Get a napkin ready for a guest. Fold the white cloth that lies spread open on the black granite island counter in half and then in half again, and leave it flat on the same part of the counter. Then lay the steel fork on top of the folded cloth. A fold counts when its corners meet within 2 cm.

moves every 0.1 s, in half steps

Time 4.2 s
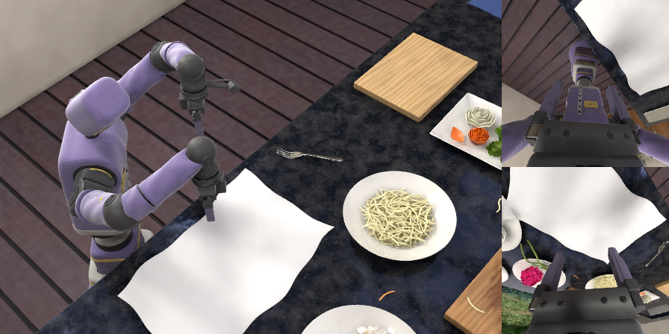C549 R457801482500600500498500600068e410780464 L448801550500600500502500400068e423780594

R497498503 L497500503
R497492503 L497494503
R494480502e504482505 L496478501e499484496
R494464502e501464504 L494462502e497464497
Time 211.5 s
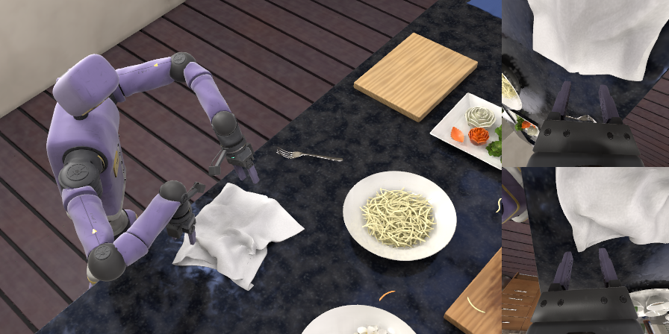C549 R435846490500600500593500463041e400800446 L476845537528593475429538559044e432792596

L463506512516488523500
L463506512516488523504
L465506511516486523500
L465506511518488522503
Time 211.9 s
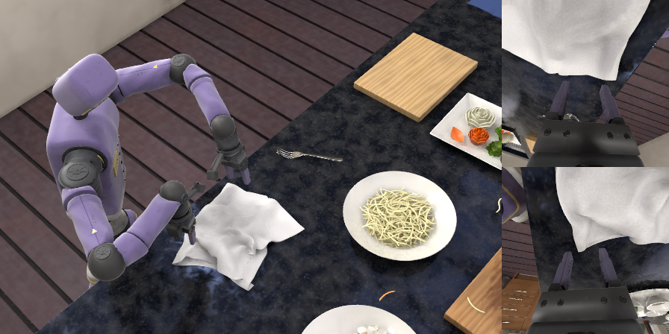C549 R435846490500600500593501463041e400800446 L469847539513599489418517555050e433790592

L469504510515490518500
L474504509511490517500
L478502508509492514500
L482502507508496509500
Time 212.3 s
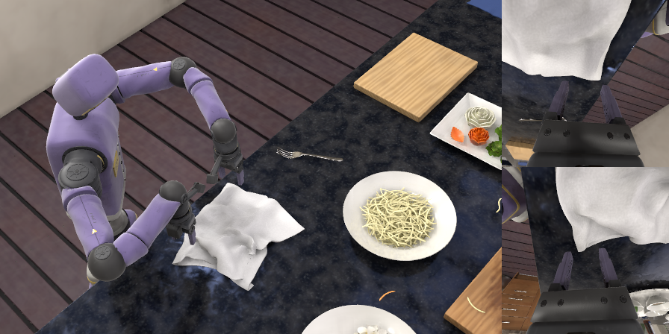C549 R435846490500600500593500463041e400800446 L464848541502600498414503550050e433790589

L488500505505498506500
hold
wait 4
L498500501
hold
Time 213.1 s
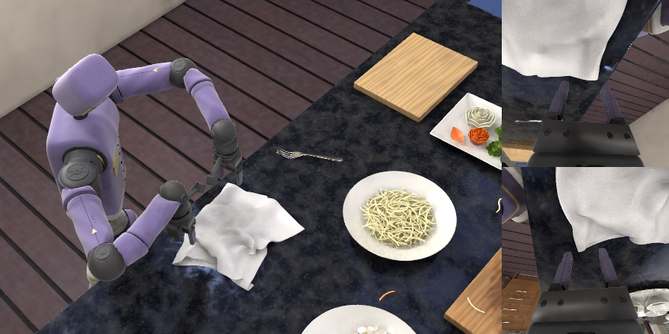C549 R435846490500600500593500463041e400800446 L463848541500600500413500550050e434790588

hold
L497498503
hold
R496510501499500498503 L494508502499496498493
R492532499 L488526505499492498500
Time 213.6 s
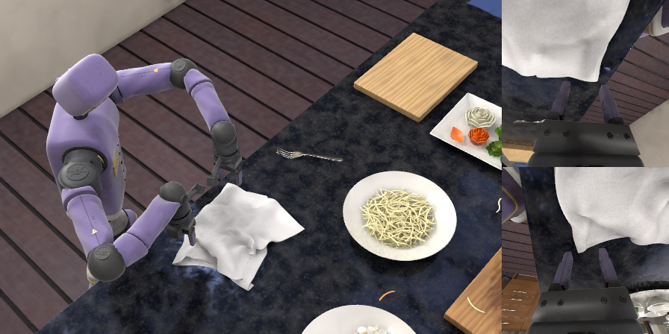C549 R434848489500600500593500463041e400800446 L463850541501600499412501548043e434791588

R487548497500500497496 L487538506500492500489
R489552499499500496500 L488542505500492500500
R493546501 L490540503500494500497
R496538501 L494534502e502516490
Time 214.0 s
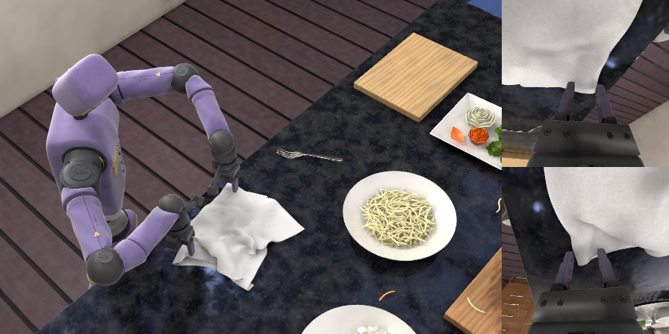C549 R433859489502600499593498463037e399803445 L461860541500600500410500543032e434795589

R496530501 L497526503
R497520503 L497516503
R497512503500500500497 L497510503
R497504503500500500490
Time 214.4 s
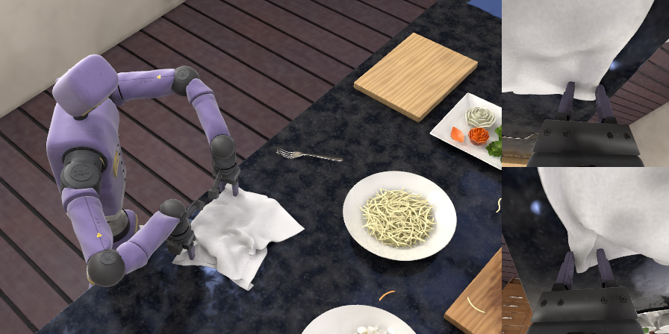C549 R433863489502600499593498463029e399805445 L461863541501600500410501543032e434797588

hold
R498504501500500500509
hold
hold
